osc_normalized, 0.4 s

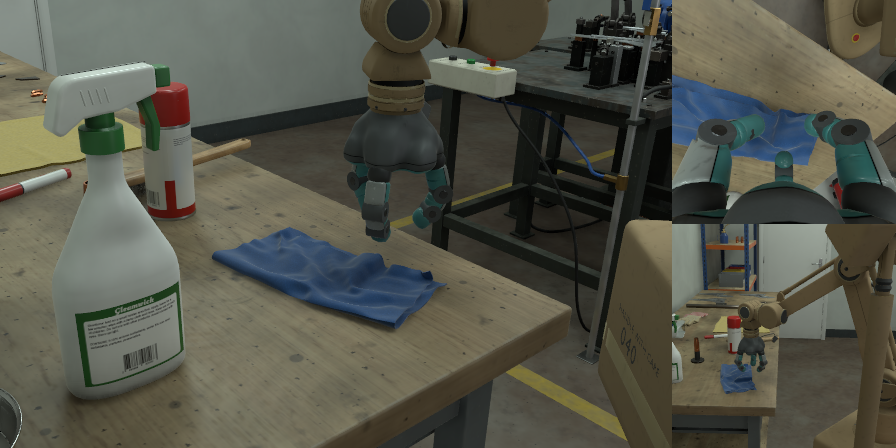R 525 123 973, -1 -1 -100, -67 74 0, 49, tips 0 -34 120, 30 18 120, -31 18 120. Camera 529 867 1273, 7 -92 -39, -100 -9 2

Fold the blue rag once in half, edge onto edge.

[-0.013, 0.261, -0.095, 0.002, 0.006, 0.198, 0.42, 0.000, 0.036, -0.012, -0.032, -0.022, -0.011, 0.040, -0.021, -0.015]
